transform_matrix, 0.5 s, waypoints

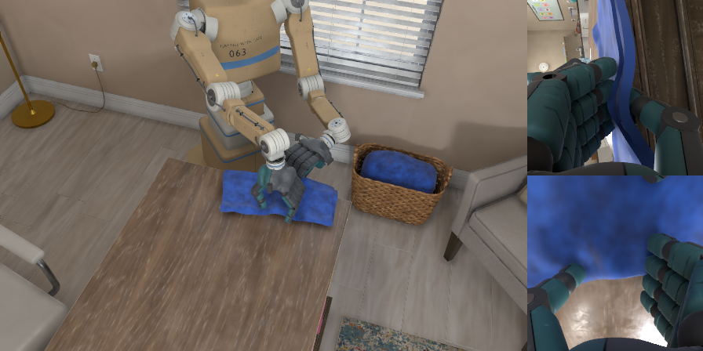R 777 -211 816, 14 -1 -99, 70 71 9, 77, tips 0 -53 180, 43 49 183, 14 49 183, -14 49 183, -43 49 183. L 672 -104 810, 27 -93 -24, -6 24 -97, 4, tips 0 21 181, 43 -9 184, 14 -9 184, -14 -9 184, -43 -9 184. Camera 1728 -751 2145, -61 31 -73, 45 89 0
right matrix: -0.701 0.699 0.140 0.777 0.705 0.709 -0.007 -0.211 -0.104 0.094 -0.990 0.816; gripper: 0.077; thumb: 0.000 -0.053 0.180; index: 0.043 0.049 0.183; middle: 0.014 0.049 0.183; ring: -0.014 0.049 0.183; little: -0.043 0.049 0.183
left matrix: -0.962 -0.064 0.265 0.672 -0.273 0.235 -0.933 -0.104 -0.002 -0.970 -0.244 0.810; gripper: 0.004; thumb: 0.000 0.021 0.181; index: 0.043 -0.009 0.184; middle: 0.014 -0.009 0.184; ring: -0.014 -0.009 0.184; little: -0.043 -0.009 0.184

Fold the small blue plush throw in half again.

right matrix: -0.699 0.701 0.142 0.777 0.708 0.706 0.001 -0.211 -0.100 0.102 -0.990 0.813; gripper: 0.078; thumb: 0.000 -0.054 0.181
left matrix: -0.962 -0.066 0.265 0.673 -0.273 0.236 -0.932 -0.104 -0.001 -0.969 -0.245 0.806; gripper: 0.000; thumb: 0.000 0.001 0.173; index: 0.043 0.000 0.180; middle: 0.014 0.000 0.180; ring: -0.014 0.000 0.180; little: -0.043 0.000 0.180
